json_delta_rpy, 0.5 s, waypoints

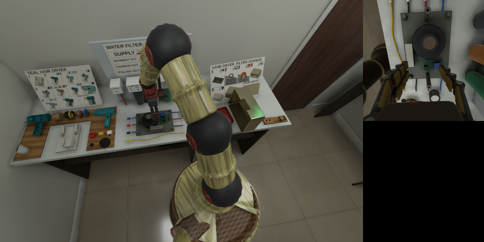R 605 -2 150, -1 -1 -100, 92 -39 0, 76. Head -32 59. Camera 37 156 990, 44 -27 -86, -52 -85 0

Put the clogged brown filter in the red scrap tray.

{"arm": {"position": {"x": 40.7, "y": 46.5, "z": -25.6}, "rotation": {"roll": 0.4, "pitch": -0.3, "yaw": 0.1}}}
